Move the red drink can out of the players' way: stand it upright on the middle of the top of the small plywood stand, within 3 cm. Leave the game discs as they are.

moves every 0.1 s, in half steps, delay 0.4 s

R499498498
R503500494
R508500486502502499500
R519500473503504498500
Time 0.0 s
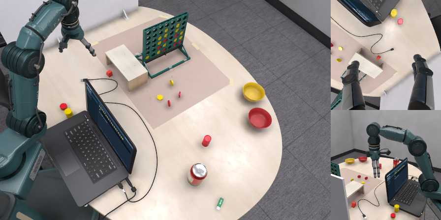C558 R433696435501600500401501516106t500437622i510562623m490562623e409658386

R529500458503504498500
R539500440505508497500
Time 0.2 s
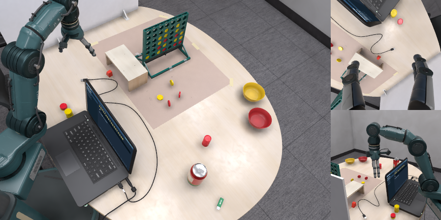C558 R433696435501600500401501516106t500437622i510562623m490562623e409658386

R549498425506512494500
R557494415509514492500
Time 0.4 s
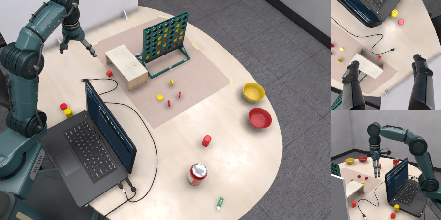C558 R434696433501600501401501517106t500437622i510562623m490562623e409658385

R565494413511516491500
R569496413511518491500
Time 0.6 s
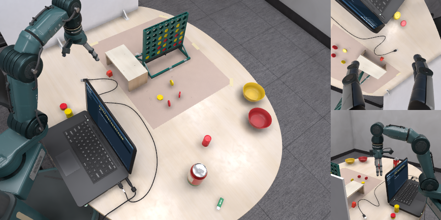C558 R438696428502600502402501518106t500437622i510562623m490562623e409657381

R569498413511520491500
R569496413512522488500
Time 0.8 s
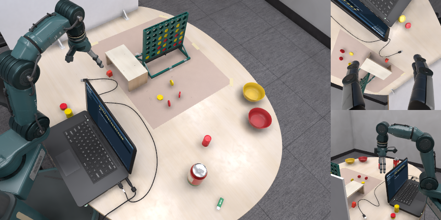C558 R444696420504600505403503523106t500437622i510562623m490562623e409655374

R569496413513522487500
R569498413513524487500
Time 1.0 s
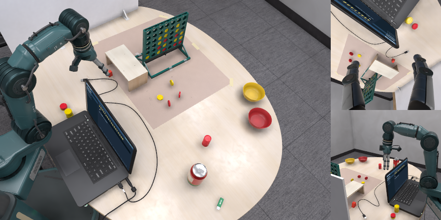C558 R451695411508599509405505530106t500437622i510562623m490562623e409654366

R569500413515524489500
R569502416515524489500
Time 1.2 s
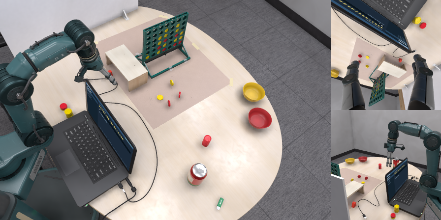C558 R459695401512598513407507537106t500437622i510562623m490562623e409654360

R570504417513524487500
R570506417515526486500
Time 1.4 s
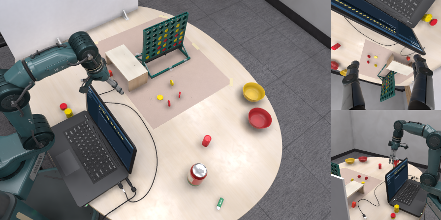C558 R467695392518597517411508545106t500437622i510562623m490562623e409653355

R568508418515526486500
R568510418513524487500
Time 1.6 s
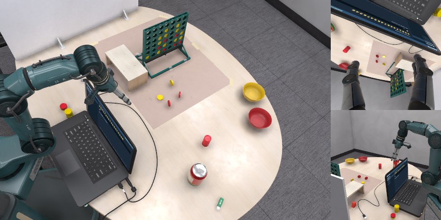C558 R474695383523595520416509554106t500437622i510562623m490562623e410653351

R567512421513524487500
R568516423513524487500
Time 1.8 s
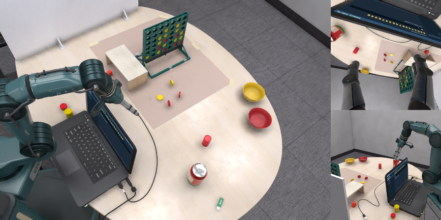C558 R482696374529593523422509562106t500437622i510562623m490562623e411653347

R568522423513524487500
R568528426513522487500
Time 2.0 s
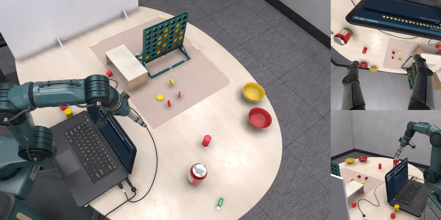C558 R490697365536590525428509569106t500437622i510562623m490562623e413653344

R566536431512520488500
R565544434512520488500
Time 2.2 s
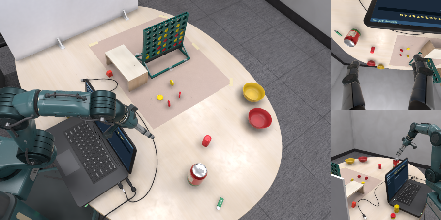C558 R498698356542587527435508576106t500437622i510562623m490562623e416653341

R566550435511518491500t500501500i500499500m500499500
R566562443509516492500t500505500i500495500m500495500
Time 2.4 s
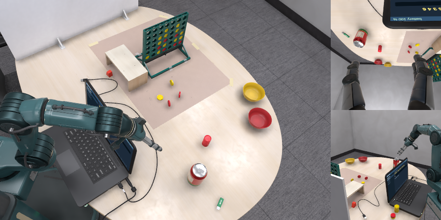C558 R506701348548584527442506581106t500437622i510562623m490562623e420654338

R566576454508514490500
R560578472507512491500t500504500i500496500m500496500
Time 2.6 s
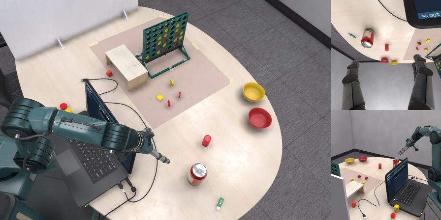C558 R513705340553580527449505586106t500437622i510562623m490562623e425655334

R553574487t500504500i500496500m500496500
R542564501501502497500
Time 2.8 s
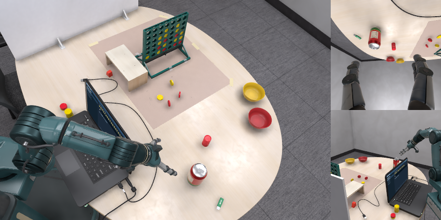C558 R521711333557578527455502589106t500437622i510562623m490562623e431657330

R533550509t500506502i500495501m500495501
R523534512t500501500i500499500m500499500
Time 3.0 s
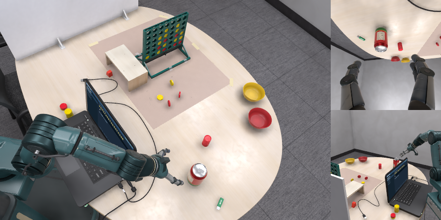C558 R528720328560575526459501591102t500441623i510558624m490558624e438660326

R513520511t500506501i500495501m500495501
R507510508t500513501i500489501m500489501
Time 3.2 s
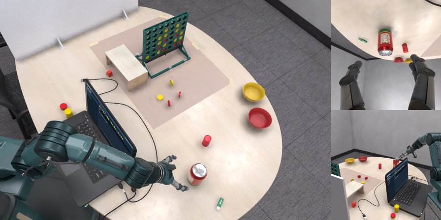C558 R533728326561575526461500592097t500443623i510555624m490555624e445664324

Rt500501500i500499500m500499500
Rt500494498i500505498m500505498
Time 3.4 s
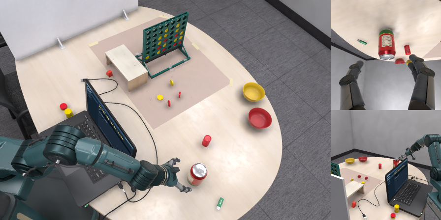C558 R537733327562574526461500592093t500446623i510553624m490553624e449667323

Ri500507498m500507498
hold
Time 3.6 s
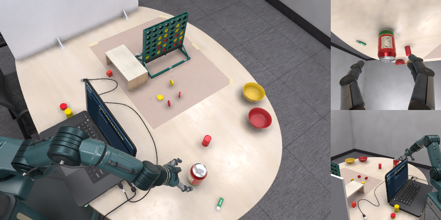C558 R538735328562574526461500592088t500449624i510551624m490551624e451669324

Ri500502500m500502500
hold
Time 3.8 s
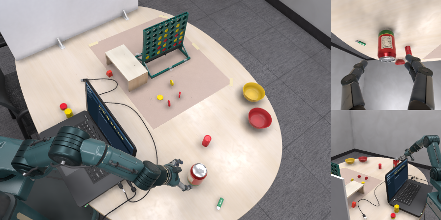C558 R538735328562574526461500592081t500452624i510548625m490548625e452669324

R498498504
hold
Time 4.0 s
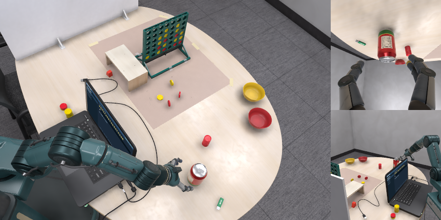C558 R538735328562574526461500592092t500446622i510553623m490553623e452669324

R497498502
R497498502
hold
R499500503
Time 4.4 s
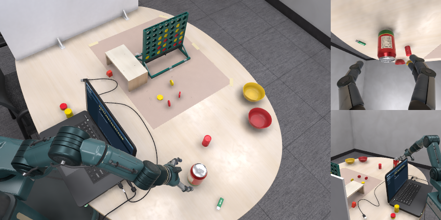C558 R538735328562574526461500592094t500445622i510554623m490554623e452669324

R505504504
R511510507
R521520513
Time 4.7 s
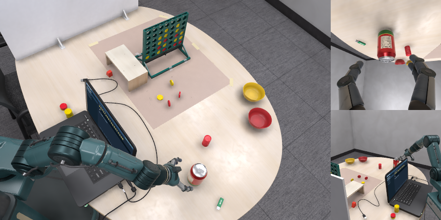C558 R538735328562574526461500592094t500445622i510554623m490554623e451669324

R529530518t500503500i500496500m500496500
R537538520500502500500t500506501i500497501m500497501
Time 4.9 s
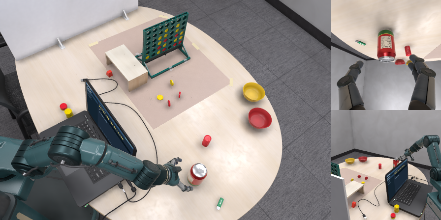C558 R538735328562574526461500592094t500445622i510554623m490554623e452669324

R543542521t500505500i500497500m500497500
R538540522i500496500m500496500
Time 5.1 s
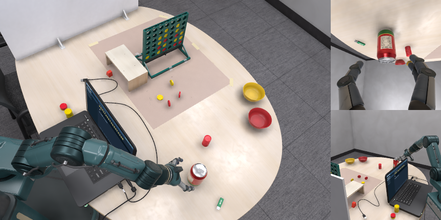C558 R540736329562574526461500592094t500445622i510554623m490554623e453670324

R532536518
R524528514t500501500i500496500m500496500
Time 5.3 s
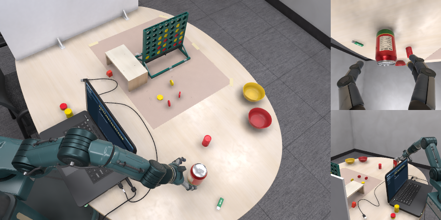C558 R544740331562574526461500592091t500447622i510552623m490552623e456673325

R518522510t500502500i500496500m500496500
R509514507t500503500
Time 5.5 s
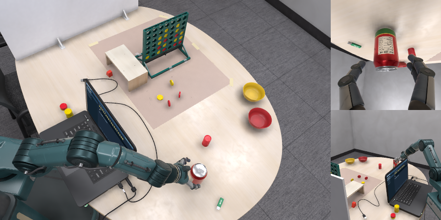C558 R549745333562574526462500592086t500450622i510551624m490551624e460679326

R505508504t500501500i500501500m500501500
Rt500504501i500497500m500497500
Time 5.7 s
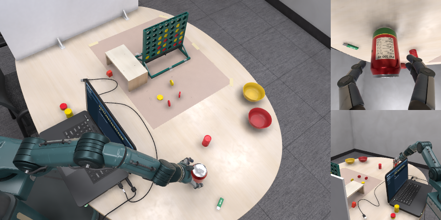C558 R552749335562574526462500592083t500451622i510548623m490548623e464683327

Rt500502500i500499500m500499500
Rt500504500i500496500m500496500
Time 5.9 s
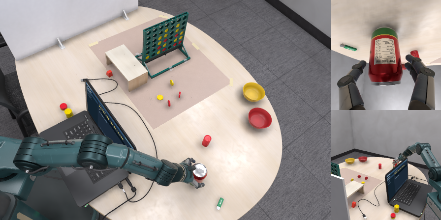C558 R554751336562574526462500592080t500452622i510546623m490546623e466687328

hold
Rt500503500i500496500m500496500
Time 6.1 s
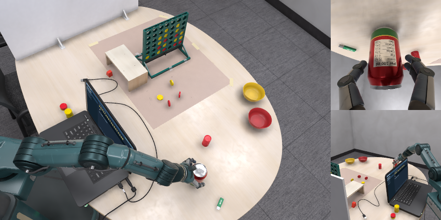C558 R554752336562574526462500592079t500453622i510546624m490546624e466688328

Ri500496500m500496500
Rt500502500i500496500m500496500
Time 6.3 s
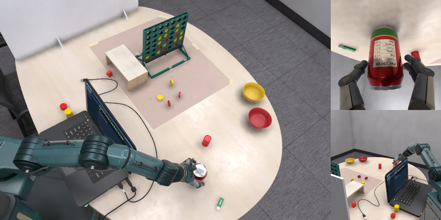C558 R554752336562574526462500592073t500456622i510543623m490543623e466688328

Rt500502500i500496500m500496500
Rt500503500i500496500m500496500
Rt500503500i500496500m500496500
Rt500499500i500495500m500495500
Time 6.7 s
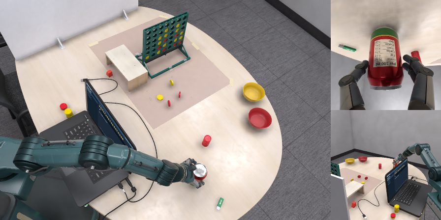C558 R554752336562574526462500592069t500458622i510541623m490541623e466688328

Rt500499500i500500499m500500499
Rt500506500i500496500m500497500
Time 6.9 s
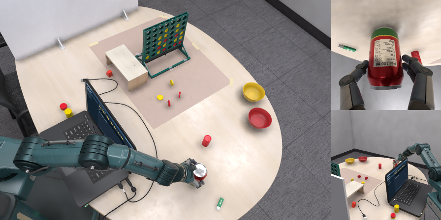C558 R554752336562574526462500592066t500459622i510539623m490539623e466688328

Rt500513499i500493499m500493499
Rt500516498i500489499m500490499
Rm500489499
Rt500516499i500487499m500487499
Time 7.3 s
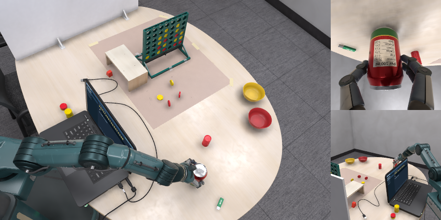C558 R554752336562574526462500592064t500458622i510536623m490536623e466688328

R497494502
R497490502
R498478501m500488499
R498466501
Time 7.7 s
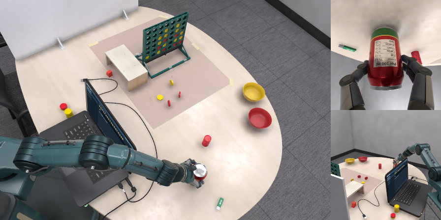C558 R554752336562574526462500592060t500461622i510536623m490535623e466688328

R498454504
R494444506
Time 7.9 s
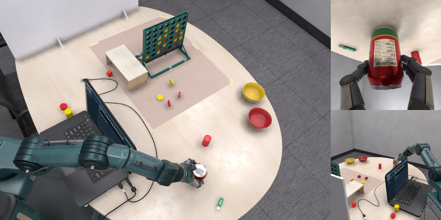C558 R554752336562574526462500592060t500461622i510535623m490535623e466688328

R492444510
R488450514
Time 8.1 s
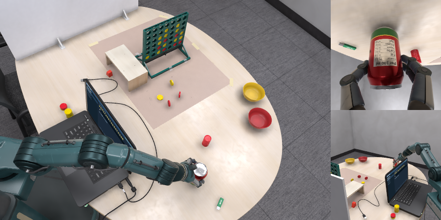C558 R554749336562574526462500592060t500461622i510535623m490535623e466687328

R489462516
R492474510
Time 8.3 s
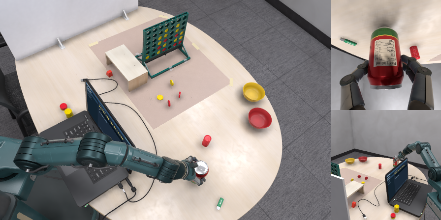C558 R554744336562574526462500592060t500461622i510535623m490535623e465685328

R493486504
R497494502
